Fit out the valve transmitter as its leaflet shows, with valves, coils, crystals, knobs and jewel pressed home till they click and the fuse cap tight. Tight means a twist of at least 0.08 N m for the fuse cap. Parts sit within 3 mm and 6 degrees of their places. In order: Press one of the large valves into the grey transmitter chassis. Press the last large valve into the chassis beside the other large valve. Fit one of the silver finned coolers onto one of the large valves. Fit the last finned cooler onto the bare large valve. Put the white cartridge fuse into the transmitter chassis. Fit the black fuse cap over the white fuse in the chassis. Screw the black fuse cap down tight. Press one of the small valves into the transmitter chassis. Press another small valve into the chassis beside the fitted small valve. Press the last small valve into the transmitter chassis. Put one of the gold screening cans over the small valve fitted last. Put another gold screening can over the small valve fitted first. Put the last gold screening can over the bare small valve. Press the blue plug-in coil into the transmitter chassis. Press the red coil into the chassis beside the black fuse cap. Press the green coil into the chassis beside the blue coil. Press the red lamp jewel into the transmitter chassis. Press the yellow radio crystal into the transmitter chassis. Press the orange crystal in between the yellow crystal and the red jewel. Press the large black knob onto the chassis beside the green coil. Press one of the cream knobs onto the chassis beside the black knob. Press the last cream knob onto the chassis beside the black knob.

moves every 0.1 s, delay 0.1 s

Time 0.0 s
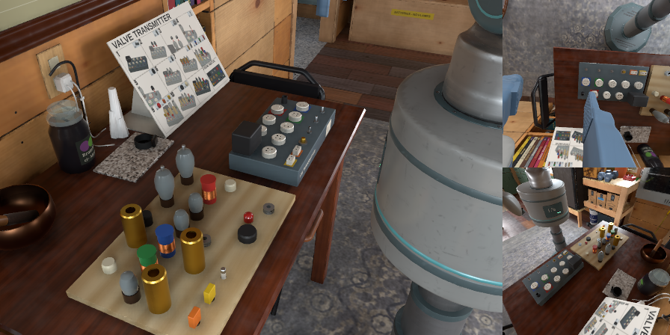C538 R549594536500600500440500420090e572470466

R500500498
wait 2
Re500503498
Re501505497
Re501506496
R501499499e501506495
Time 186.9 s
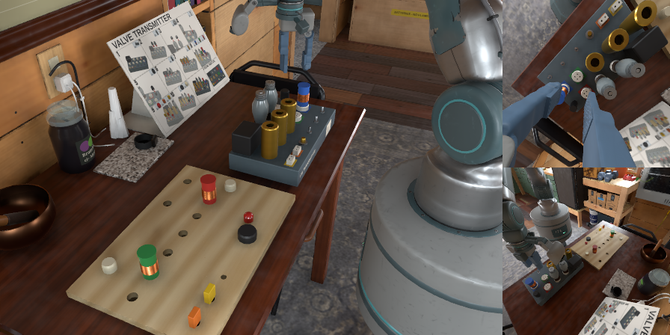C538 R523627520500600501400500491041e562510451

R467505445499500500505
R467506445499500500505
R465506444500499500505
R465506443500499501497
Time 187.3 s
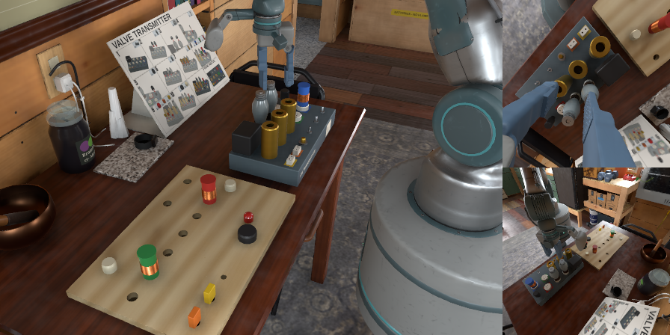C538 R508629498500600501400501490046e556506440

R465506442
R465506442
R463505442
R464506443
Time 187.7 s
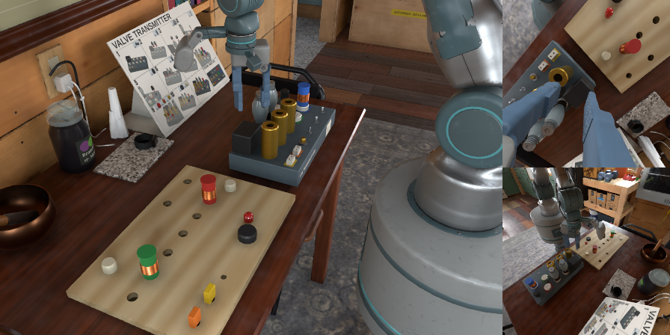C538 R493631474500600502401500490043e550505429

R465507444
R466514446
R467522450
R473537460
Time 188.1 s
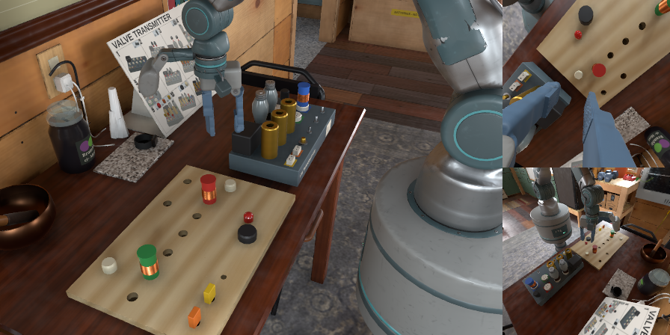C538 R479636452500600502401500490043e541507421

R481547471
R491548486498500501500
R498539497
R501523502
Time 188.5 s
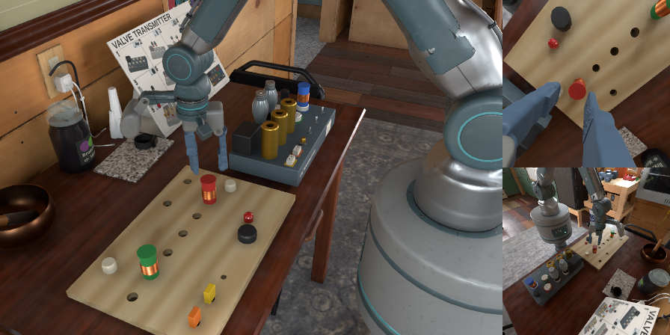C538 R474654445500600500401500490043e529516422

hold
hold
hold
R501501501
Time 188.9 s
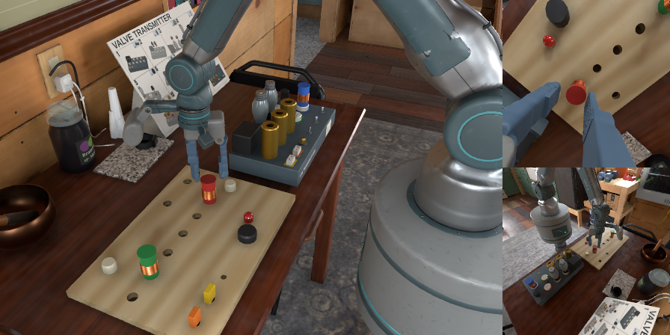C538 R474656445500600500401500490043e528517423

hold
R502501501
R502501502
hold
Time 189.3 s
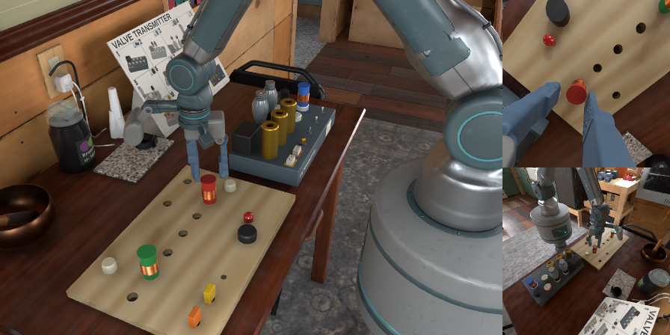C538 R474656445500600500401500490043e528517423

hold
hold
R499505499
R498509498
R498512499500500499500
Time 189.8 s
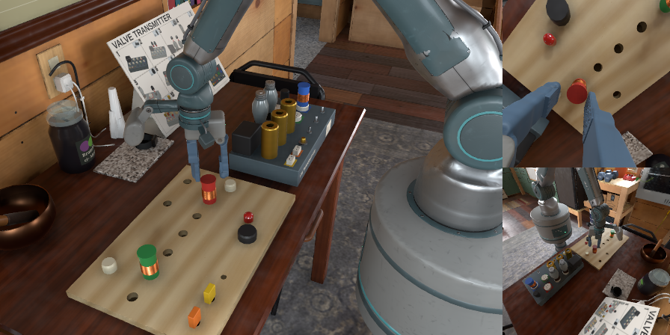C538 R473657445500600500401500490043e527519423

R500513500
R501514500
R501512500
R503508500
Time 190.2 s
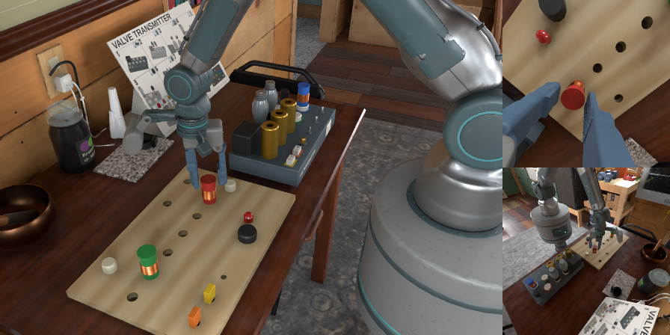C538 R473662445501600500401501490043e524522424

R504504500
hold
hold
hold
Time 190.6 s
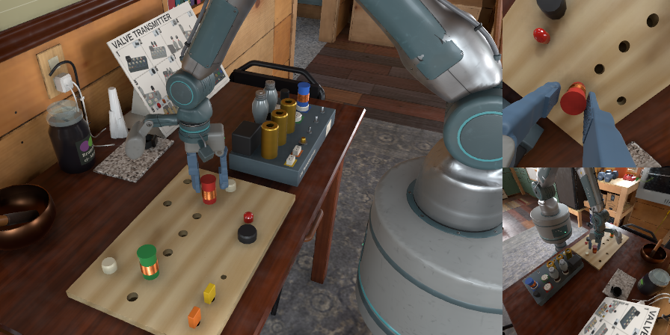C538 R473664445500600500401500490043e524522424

R501500500500500501460
R501500500500500501460
R502501500500500500460
R501501500500500500460
hold
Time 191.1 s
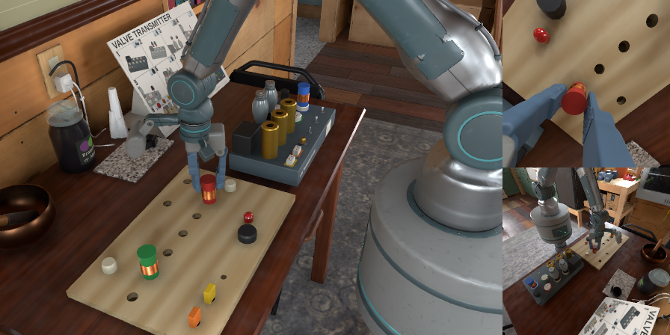C538 R474664445500600500401500490033e524522424

hold
R501498500
R502494500
R502489500
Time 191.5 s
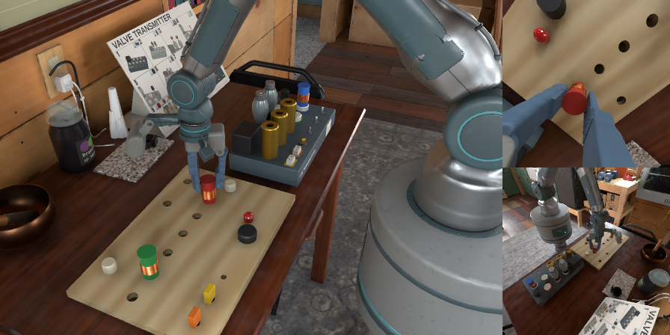C538 R473663445500600500401500490032e525521424

R502486500
R501487501
hold
hold
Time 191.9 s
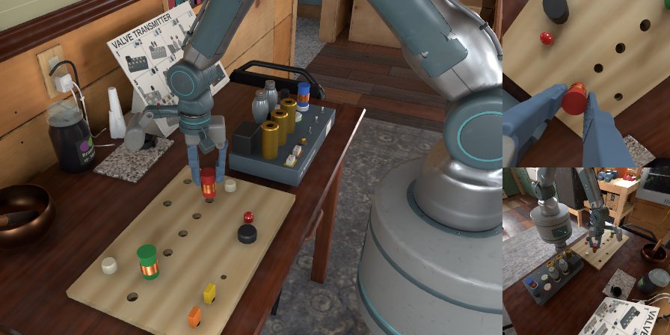C538 R474658445500600500401500490032e527519423

hold
hold
R501500499
R501499499
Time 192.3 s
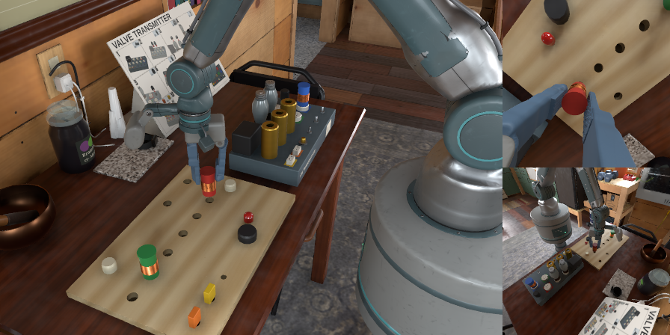C538 R474658445500600500401500490032e527519423

R501499499
hold
hold
R501486500
R502469501
